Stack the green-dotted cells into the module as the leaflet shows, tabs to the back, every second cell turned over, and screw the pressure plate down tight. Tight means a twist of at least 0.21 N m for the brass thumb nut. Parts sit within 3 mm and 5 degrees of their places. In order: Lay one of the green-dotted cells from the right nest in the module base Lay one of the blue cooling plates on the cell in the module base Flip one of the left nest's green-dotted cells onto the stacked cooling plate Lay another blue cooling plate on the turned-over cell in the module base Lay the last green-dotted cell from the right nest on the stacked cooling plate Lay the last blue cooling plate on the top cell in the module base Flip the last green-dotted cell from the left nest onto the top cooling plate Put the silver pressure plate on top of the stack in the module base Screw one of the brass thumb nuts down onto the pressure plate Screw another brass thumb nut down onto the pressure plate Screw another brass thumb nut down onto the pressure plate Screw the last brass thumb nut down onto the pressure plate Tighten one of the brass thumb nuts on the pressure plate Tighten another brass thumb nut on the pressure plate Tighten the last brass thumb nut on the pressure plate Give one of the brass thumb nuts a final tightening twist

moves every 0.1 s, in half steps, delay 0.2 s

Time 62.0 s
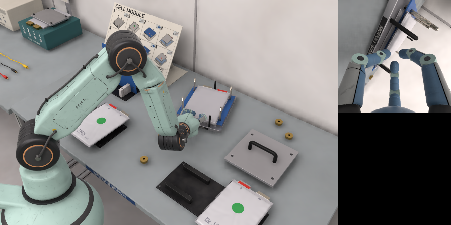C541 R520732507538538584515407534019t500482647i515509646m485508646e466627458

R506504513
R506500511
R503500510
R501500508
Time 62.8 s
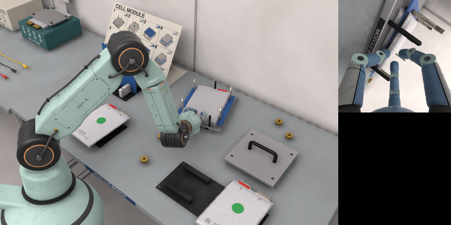C541 R521733511538538584516407535019t500482647i515509646m485508646e466628460

R484468464
R486452460
R484444462
R485444468
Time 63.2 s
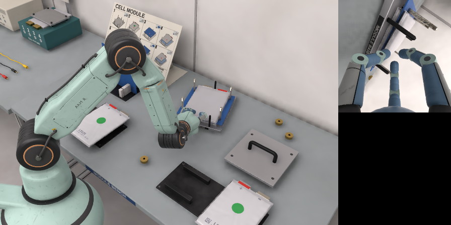C541 R519728505538538584516407534019t500482647i515509646m485508646e462622455

R491456477
R496472486
R497488496
R500496500
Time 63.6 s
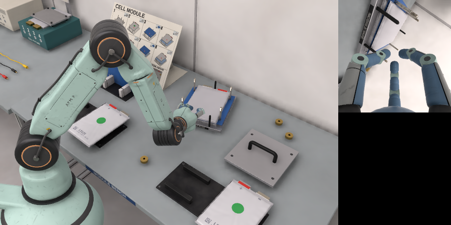C541 R516717499539538584516407535019t500482647i515509646m485508646e456614451

hold
R500500500
R496498503498500498500t500498500i502501500m498502500
R488482514485498484500
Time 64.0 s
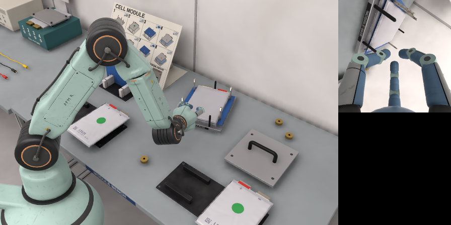C541 R516716499538538584515407534019t500482647i515509646m485508646e455614451

R476462526473494468500t500498500
R463444538461492455500
R456434547452488447500
R449428552445484444500
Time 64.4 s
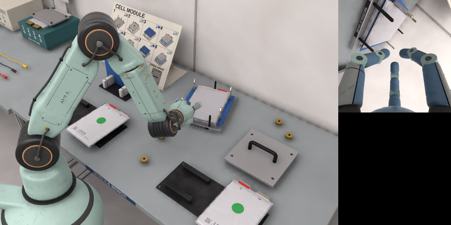C541 R512711503543543580499412548023t500480647i517510646m483510646e441605454

R446424557443480444500
R440428560443474446500
R438434562444468450500
R439446564445462456500
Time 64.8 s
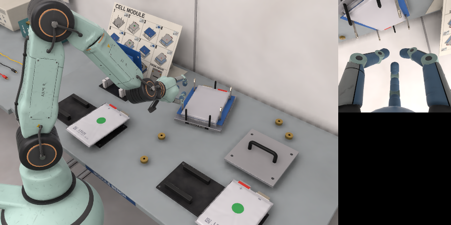C541 R503697513553552568464442573024t500480647i517510646m483510646e419596453

R439460564443456460500
R437470564442452462500
R437480564442450464500
R435492566441448468500
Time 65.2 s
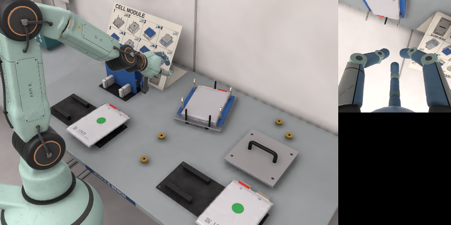C541 R489685526554560559430493571024t500480647i517510646m483510646e403593447

R435502566441450472500
R428506572442448478500
R426508574443448484500
R421510579443448494500
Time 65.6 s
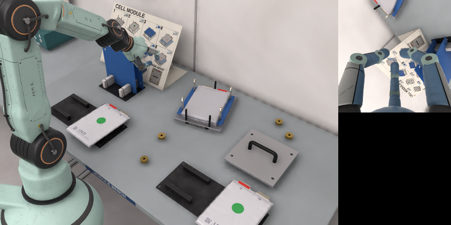C541 R475682540550572549413538533024t500480647i517510646m483510646e402593448

R419510583444448502500
R417510583449446512500
R419510581452446519500
R425510578457444525500
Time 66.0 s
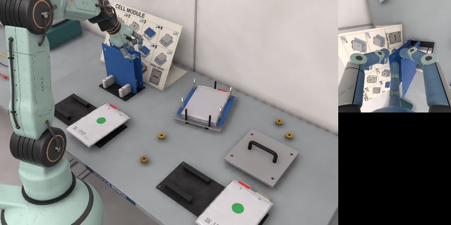C541 R455685559536589529414544472024t500480647i517510646m483510646e407599467

R434510571465448525500
R453508552477460522500
R474506530488476514500
R490502512497488509500
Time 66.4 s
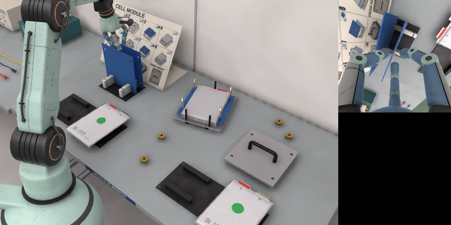C541 R438687575512599510429516431024t500480647i517510646m483510646e411611487

hold
hold
R502500500500502500500
hold
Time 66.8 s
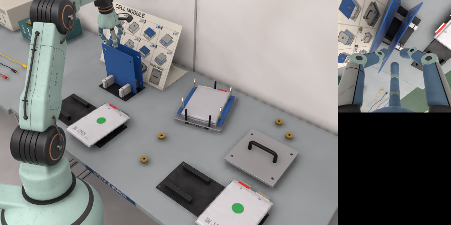C541 R436687577506600508435510425024t500480647i517510646m483510646e411613489

hold
R502516500
R502532500
R502542500
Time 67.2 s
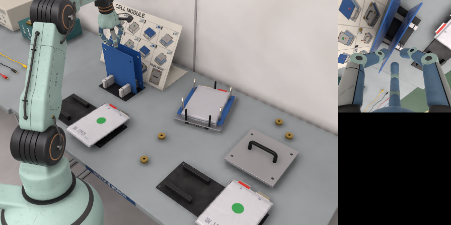C541 R436688577506600508434510426024t500480647i517510646m483510646e411613489

R500548500
R500546500
R500538500
R500528500
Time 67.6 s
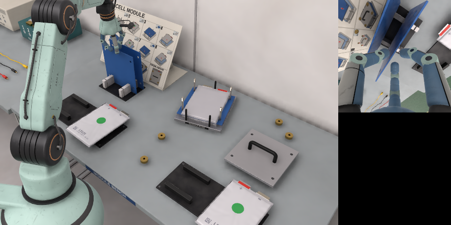C541 R436696577506600507434510426024t500480647i517510646m483510646e412615490

R500518500
hold
hold
R500500500
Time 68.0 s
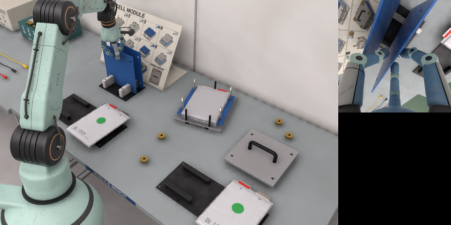C541 R436703577506600507434510426024t500480647i517510646m483510646e412616492

hold
Rt500505500i496498500m503498500
hold
Rt500505500i496498500m504498500
Rt500505500i496498500m504498500
Rt500505500i496498500m504498500
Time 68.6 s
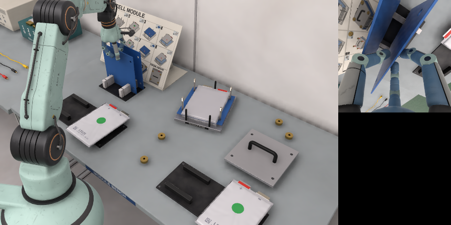C541 R436703577506600508434510426017t500484647i514508646m485509646e412616492

Rt500505500i496498500m504497500
Rt500506500i496497500m504497500
Rt500500499i496497500m504497500
Ri500499500m504497500
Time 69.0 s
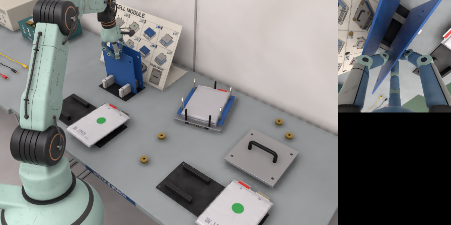C541 R436703577506600508434510426009t500489647i511507647m489507647e412616492

Rm505497499
Rm505496499
Rt500510496i488493493m511493493
Rt500519490i477487484m520488484
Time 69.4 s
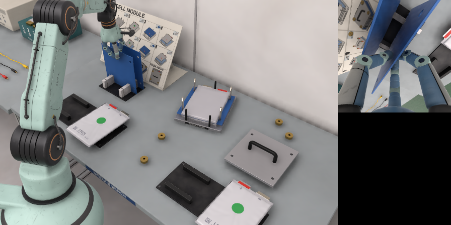C541 R436703577506600507434510426005t500488647i509505647m493505647e412616492

R500498500t500525485i470483476m527484475
R500484500m526484476
R500466498
R501442494t500523485i473484477
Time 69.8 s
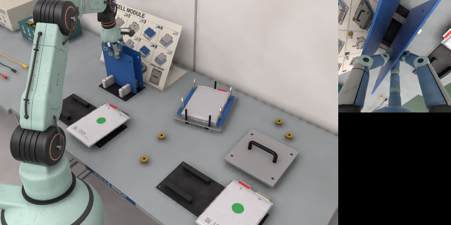C541 R436703577506600507434510426000t500490646i506504645m496504646e412616491

R502426490
R507428469498504500500
R514440445494508501500
R525456421492520501500
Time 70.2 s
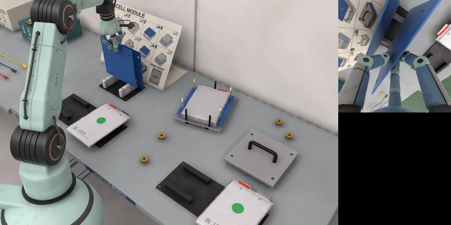C541 R436690575506600507434510426000t500490646i506504645m496504646e411611486

R535468408492532501500
R543476407494552501500
R545480412496572503500
R546486426498584502500
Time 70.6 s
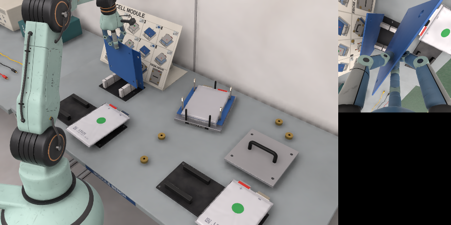C541 R441682560506600502424506436000t500491646i506504645m496504646e411605477

R545488439500590502500
R543490447500592500500
R541490451500594500500
R540492454502592500500
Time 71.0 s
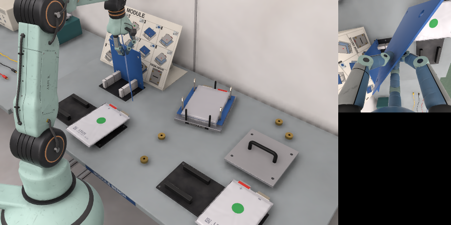C541 R452678542504600499400504500000t500490646i505503645m496504646e412599466

R542492453502594500500
R540492456500592500500
R538492456500594500500
R538492456502594500500
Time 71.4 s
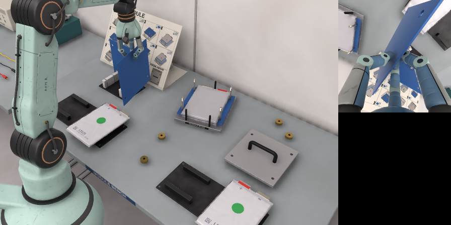C541 R461677531502600498424503565000t500490646i505503645m496504646e412598461

R538492454502592500500
R540492454500594500500
R542490453500592500500
R545490451502592498500
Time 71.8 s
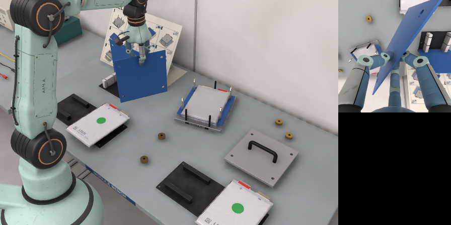C541 R470675521500600499486501599000t500491646i505503645m496504646e413597458

R547490448502590498500
R545490449505580493500
R546490455506566485500
R538492472510542474500
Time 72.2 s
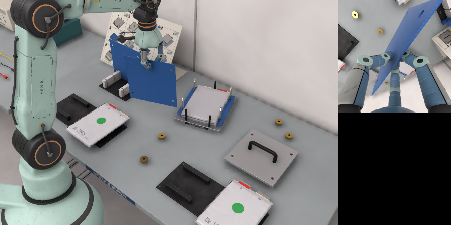C541 R480674510500600500552500585000t500491646i505503645m496504646e413596455

R531498489515522463500
R524500498518514461500
R521502505520514461500
R519504507525522466500
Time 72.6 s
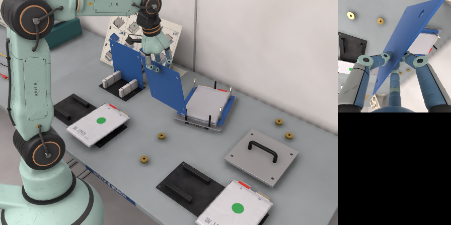C541 R489673505522597507572479566000t500490646i505503645m496503646e406593448

R517504508532526471500
R522508509534520471500
R526514510534510469500
R530522512533494465500
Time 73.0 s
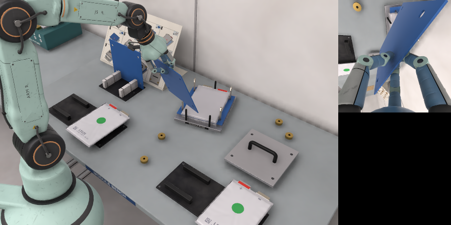C541 R494674507547586520573449545000t500491646i505504645m496504646e399592443

R534526513530482459500
R541532514528476457500
R543540516528474457500
R547544515530472459500
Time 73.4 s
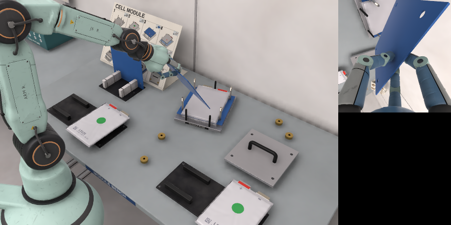C541 R502679510566563541554423533000t500491646i505504645m496504646e401592445

R548546513533470461500
R545552516533466463500
R543560516535464464500
R543570516538464468500
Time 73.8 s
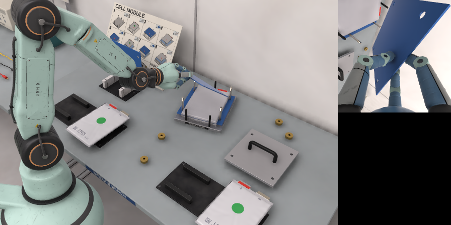C541 R513688514568532566523405521000t500491645i505504646m496504646e426600457

R540578512538466472500
R534580509539468474500
R526572508535474479500
R515554506526482484500
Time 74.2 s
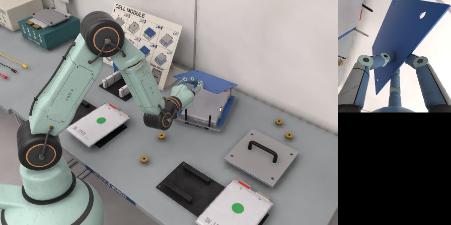C541 R521700517554502584502400501000t500491645i505504646m496504646e455618463

R507532503517488489500
R502514500509494495500
hold
hold
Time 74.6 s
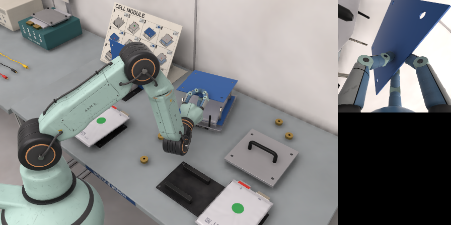C541 R524712519540480590492402481000t500491645i505505646m496504646e474642465

hold
R498506500
R498516500
R500520500
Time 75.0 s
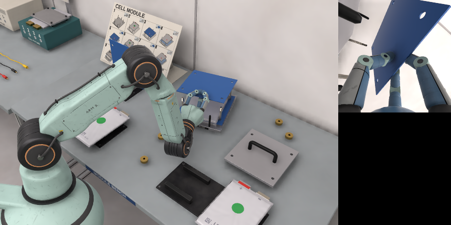C541 R524712519539479590491402481000t500491645i505505646m496504646e474642465

R502518500
R500514500
R498512500
R500510500
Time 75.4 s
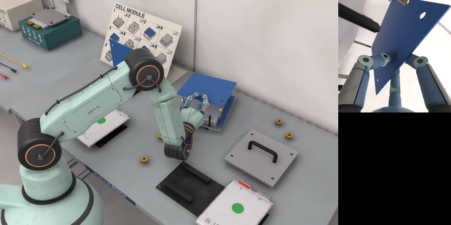C541 R525716519539479590492402481000t500491645i505505646m496504646e476647465

R500508498
R500508498
R498506498
R498504498498500500500
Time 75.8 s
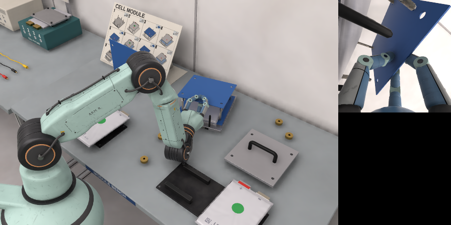C541 R524719518539479590491402481000t500491645i505505646m496504646e477649465

R497502496494500503500
R499500496489500506500
R499502496481500509500
R499502496477500509500
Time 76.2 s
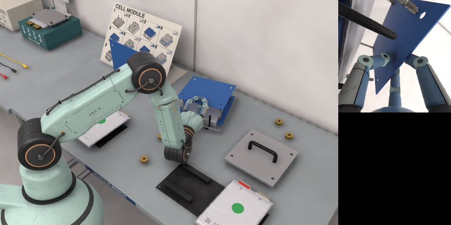C541 R524720518539483590493402484000t500491645i505504646m496504646e476646465

R497504496477500509500
R499506496483500507500
R499510496487500506500
R499510496491500505500
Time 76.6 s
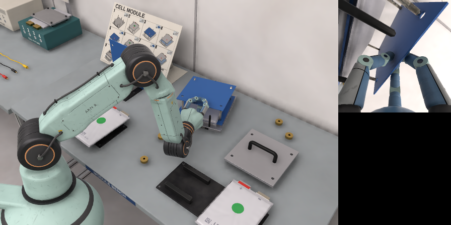C541 R524721518540500592500400500000t500491646i505504645m495504646e473639463

R499510496492500503500
R500508498
R500504498
R497502496498500500500
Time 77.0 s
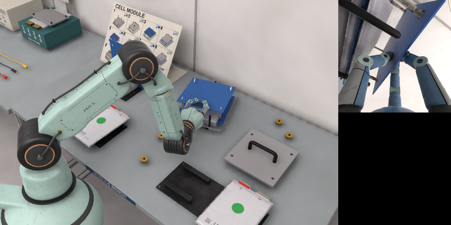C541 R524724518540506592502400506000t500491646i505504645m496504645e472638463

hold
R500500498
hold
R500500498498500502500
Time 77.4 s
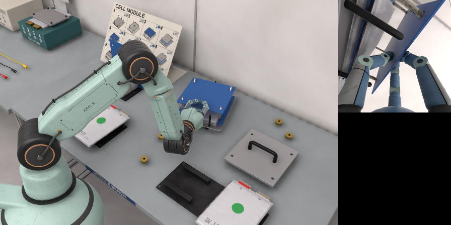C541 R524724518540507592503400507000t500491646i505504645m495503645e472637463

R500504498494500503500
R498508498489500506500
R500508498483500509500
R500508500479500509500
R500506500477500509500
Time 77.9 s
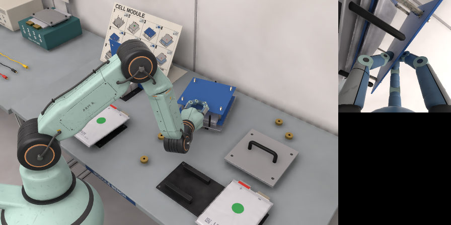C541 R524726518539514591506401512000t500490646i505504645m496504646e470635463

R500508502477500509500
R503510504479500509500
R503510504483500509500
R503512506487500506500
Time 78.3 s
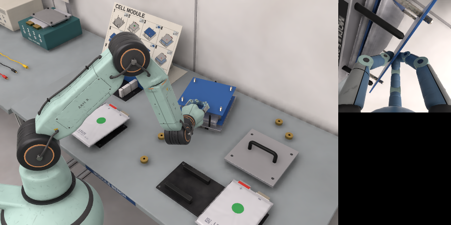C541 R524726518538529588511404526000t500491646i505506646m495506646e465628462

R503512506490500503500
R501512506492502503500
R501514504
R501518504
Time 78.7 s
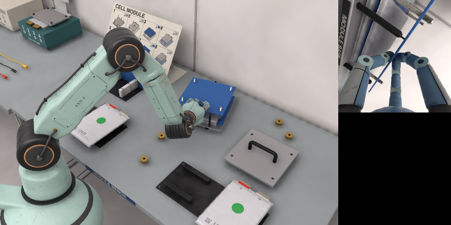C541 R524726518537535586513406532001t500491646i505507646m496507646e463626462

R501522504
R503526504
R502518502
hold
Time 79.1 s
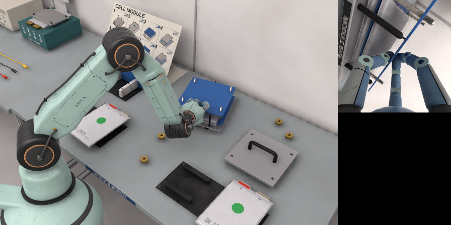C541 R524729519537536585515407533000t500491646i505505645m495505646e465628463

hold
R500502500
hold
R500502500498500502500m526483477
Rt500517489i481487484m519487484
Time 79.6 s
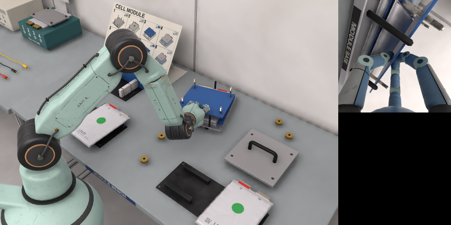C541 R525730519537537585515407533000t500490646i505505645m495505646e465628463

Rt500506496i495495495m505495495
Rt500497500i506501501m495501501
Rt500497500i507502501m494502501
Rt500497500
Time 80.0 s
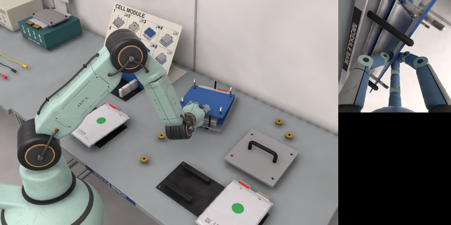C541 R525730519537537585515407534001t500489646i505505645m494505645e465628463

Ri504501501m496501501
R495502493t500497501i501501501
R491502483t500496501m499500500
R491502477t500497501
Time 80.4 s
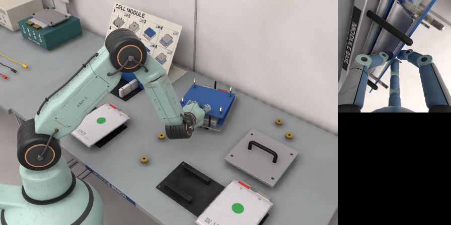C541 R525730518537538585516407534010t500488646i512506646m489507646e465628463

R488500473
R485498466
R484494458t500501500
R481482454t500502500
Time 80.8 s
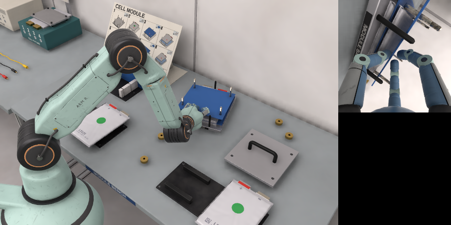C541 R522730513537538585516407534013t500483647i512507647m488507646e465626460

R479468453t500502500
R479454457t500502499
R484446464
R490454475
